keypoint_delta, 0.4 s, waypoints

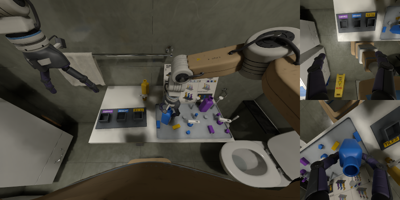R 105 514 296, -1 100 -1, -84 0 55, 45, tips 0 -30 146, 0 31 146. L -268 258 242, 0 100 0, 100 0 3, 126, tips 0 75 146, 0 -74 147. Base. Camera 684, 0 79 61, 100 0 0

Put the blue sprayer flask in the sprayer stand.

R501500500487500509512500493t500518495i500473492 L501500500500500501500500501 B513507560
